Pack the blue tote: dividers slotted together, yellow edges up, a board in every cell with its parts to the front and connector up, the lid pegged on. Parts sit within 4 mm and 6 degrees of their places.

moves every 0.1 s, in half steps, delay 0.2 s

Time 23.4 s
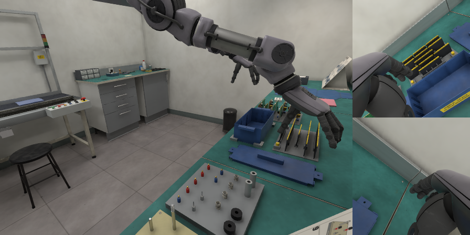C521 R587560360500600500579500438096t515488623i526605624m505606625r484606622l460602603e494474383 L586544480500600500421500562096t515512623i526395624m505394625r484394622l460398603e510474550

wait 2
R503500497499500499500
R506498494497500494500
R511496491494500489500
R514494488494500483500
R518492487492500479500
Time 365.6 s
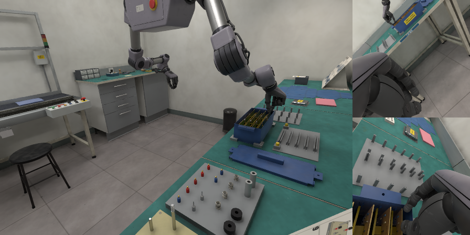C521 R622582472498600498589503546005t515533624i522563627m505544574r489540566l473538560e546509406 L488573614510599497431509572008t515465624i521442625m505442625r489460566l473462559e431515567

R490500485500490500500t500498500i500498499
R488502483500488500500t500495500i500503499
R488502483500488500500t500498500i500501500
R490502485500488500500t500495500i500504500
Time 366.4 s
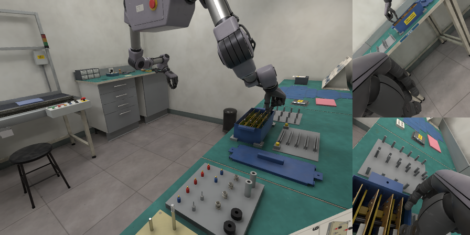C521 R618581467499600498582502557015t515525624i522567626m505544574r489540566l473538560e547503398 L488573614510599497431509572008t515465624i521442625m505442625r489460566l473462559e431515567

Ri500502500
Rt500499500
hold
hold
R500500500500494500500
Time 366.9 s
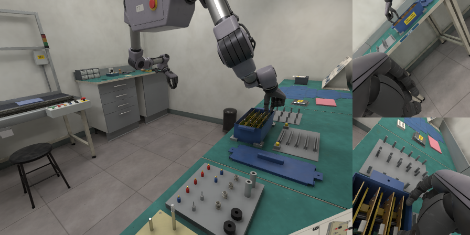C521 R618581466499600498582502557027t515517624i523576626m505544574r489540566l473538560e546502398 L488573614510599498431509572008t515465624i521442625m505442625r489460566l473462559e431515567

R499500501500486500500
R500500503501476499500
R500502503503470500500
R500502503504464498500
R500500503504464498500
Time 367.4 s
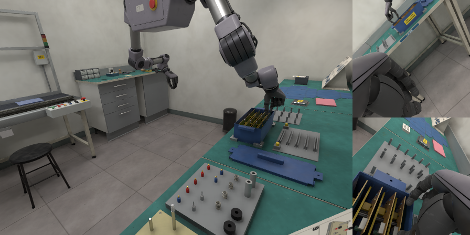C521 R618581467500600499576501565027t515517624i523576626m505544574r489540566l473538560e548501397 L488573614510599497431509572008t515465624i521442625m505442625r489460566l473462559e431515567

R500500503503462497500
R500500503501464499500
R500504503503474500500
R499508501501486501500
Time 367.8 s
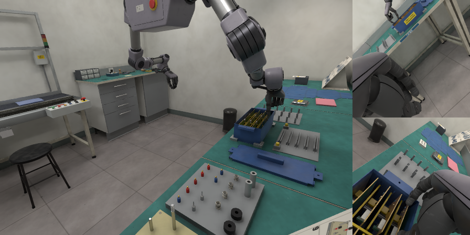C521 R618582467501600501558499582027t515517624i523576626m505544574r489540566l473538560e554497395 L488573614510599497431509572008t515465624i521442625m505442625r489460566l473462559e431515567

R500510500500494500500
R500510500
R500508500
hold
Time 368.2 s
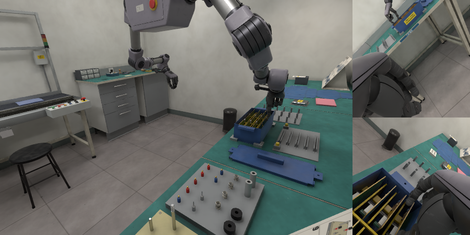C521 R618583468501600502546498589027t515517624i523576626m505544574r489540566l473538560e557496395 L488573614510599498431509572008t515465624i521442625m505442625r489460566l473462559e431515567

R500502500
hold
hold
hold
Rt500499501
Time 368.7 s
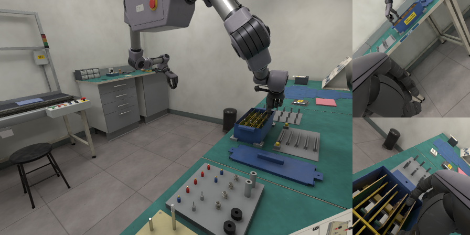C521 R618584468501600502546498589027t515517624i523576626m505544574r489540566l473538560e556497395 L488573614510599497431509572008t515465624i521442625m505442625r489460566l473462559e431515567

R500500500500504500500
R501500499500506500500
R501500499500508500500
R503500497500510500500
R503500497500512500500t500500499
R504500498500510500500t500501499
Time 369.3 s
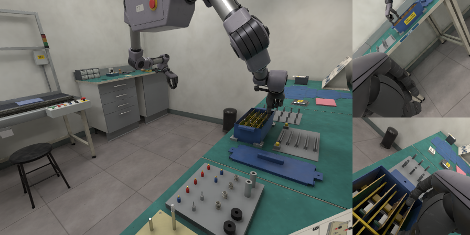C521 R618584468501600502549498587028t515516625i523576626m505544574r489540566l473538560e556497396 L488573614510599497431509572008t515465624i521442625m505442625r489460566l473462559e431515567

R503500500500508500500
R501500499500506500500
hold
R500502500500502500500
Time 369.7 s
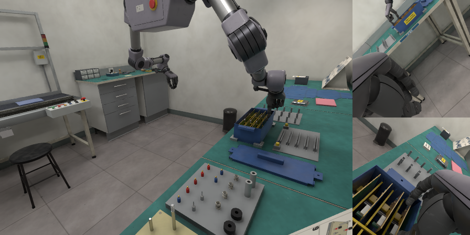C521 R619584467501600502556498583028t515517624i523576626m505544574r489540566l473538560e554498396 L488573614510599498431509572008t515465624i521442625m505442625r489460566l473462559e431515567

hold
hold
hold
R500498500
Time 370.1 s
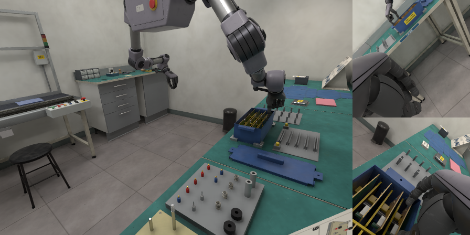C521 R619584467501600502557498582027t515517624i523576626m505544574r489540566l473538560e553498396 L488573614510599498431509572008t515465624i521442625m505442625r489460566l473462559e431515567

R499498499500498500500
R500496500
R499494501500498500500
R499492501500498500500
R499492501
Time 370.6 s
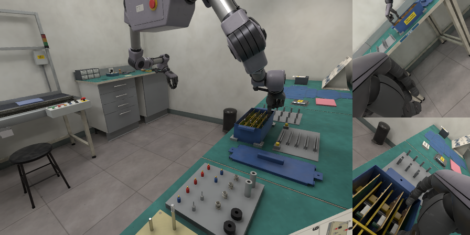C521 R619584467501600502556498583027t515517624i523576626m505544574r489540566l473538560e554498396 L488573614510599497431509572008t515465624i521442625m505442625r489460566l473462559e431515567

R500492500500504500500
R500492500500510500500
R499496499500520500500
R501498499500530500500
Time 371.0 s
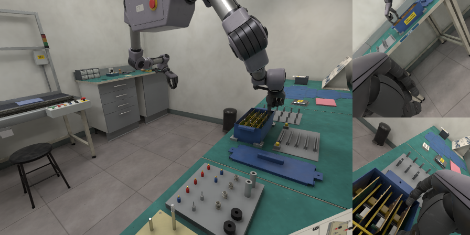C521 R619582467501600502556498582027t515517624i523576626m505544574r489540566l473538560e554497395 L488573614510599497431509572008t515465624i521442625m505442625r489460566l473462559e431515567

R501500499500534500500
R501500499500534500500
R501502496500532500500
R500504497499528501500
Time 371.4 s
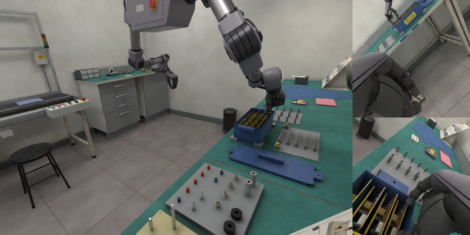C521 R619581467501600502570498571027t515517624i523576626m505544574r489540566l473538560e550499396 L488573614510599498431509572008t515465624i521442625m505442625r489460566l473462559e431515567

R501504499499516501500
R500504500
hold
hold
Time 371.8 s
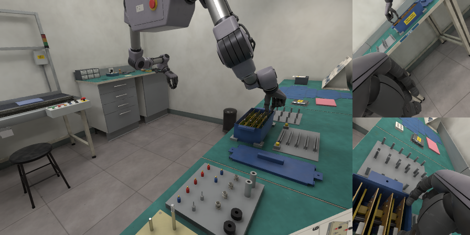C521 R619582467500600501583499556027t515517624i523576626m505544574r489540566l473538560e546503398 L488573614510599498431509572008t515465624i521442625m505442625r489460566l473462559e431515567

hold
R501500501
hold
R503500503
R502500504500498500500
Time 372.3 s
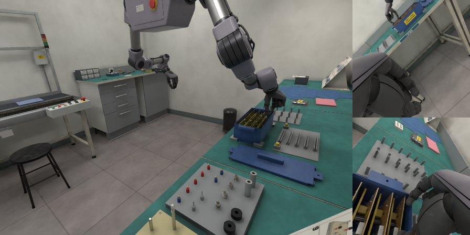C521 R619582467501600501583499556027t515517624i523576626m505544574r489540566l473538560e546503398 L488573614510599497431509572008t515465624i521442625m505442625r489460566l473462559e431515567

R502502504
R500504503
R500506500
R500506500500498500500
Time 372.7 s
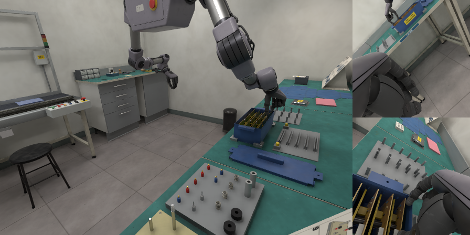C521 R619583467501600501582499557027t515517624i523576626m505544574r489540566l473538560e546503399 L488573614510599498431509572008t515465624i521442625m505442625r489460566l473462559e431515567

R500506497500494500500
R501506496499490499500
R501506496499490499500t500501501
R500506497500490500500
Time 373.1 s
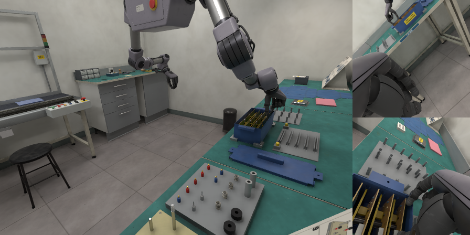C521 R619583467500600501581499559028t515516624i523576626m505544574r489540566l473538560e546503399 L488573614510599498431509572008t515465624i521442625m505442625r489460566l473462559e431515567

R500506497
R500506497500496500500
hold
R499506499501498499500
